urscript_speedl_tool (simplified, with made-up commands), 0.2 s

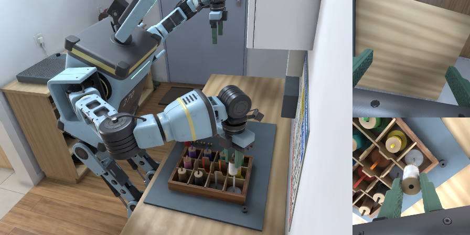R 117 605 658, 0 100 0, 64 0 -77, 26. L 152 442 1326, 0 100 0, 33 0 94, 110. Base. Camera 751, -5 55 83, 100 9 0

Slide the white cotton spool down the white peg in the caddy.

right: speedl(in_tool([-0.012, 0.022, 0.006, 0.00, 0.00, 0.00]), a=5)
right: rq_move(213)
left: speedl(in_tool([0.000, 0.000, 0.000, 0.00, 0.00, 0.00]), a=5)
left: rq_move(0)
set_base([0.000, 0.000, 0.00])
